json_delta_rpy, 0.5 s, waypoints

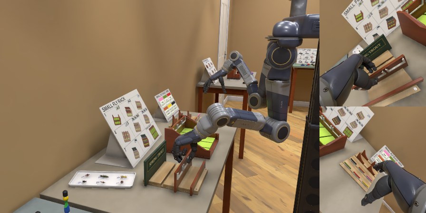R 422 -320 218, 0 0 -100, 96 27 0, 96, tips 15 -12 123, 21 106 124, 4 106 125, -13 107 122, -28 104 102. L 397 390 89, 6 0 -100, -100 -1 -6, 20, tips 15 -30 124, 24 -64 125, 6 -64 126, -10 -40 66, -21 -39 59. Base. Camera 112 1344 576, 37 -89 -26, -93 -38 0

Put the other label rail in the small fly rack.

{"right": {"position": {"x": 0.2, "y": -0.1, "z": -0.1}, "rotation": {"roll": -0.4, "pitch": -0.2, "yaw": 0.1}, "thumb": {"thumb_x": 0.0, "thumb_y": 0.1, "thumb_z": 0.0}}, "left": {"position": {"x": -0.1, "y": -0.7, "z": -8.5}, "rotation": {"roll": -0.5, "pitch": -0.1, "yaw": -0.5}, "grip": 0.05, "thumb": {"thumb_x": 0.1, "thumb_y": -6.8, "thumb_z": 0.0}, "index": {"index_x": 0.0, "index_y": 8.8, "index_z": 0.1}, "middle": {"middle_x": 0.0, "middle_y": 10.6, "middle_z": -0.4}, "ring": {"ring_x": 0.0, "ring_y": 0.0, "ring_z": 0.2}, "little": {"little_x": 0.1, "little_y": -0.5, "little_z": 0.2}}, "base": {"forward": -0.4, "left": -0.1, "turn_left": 0.0}}
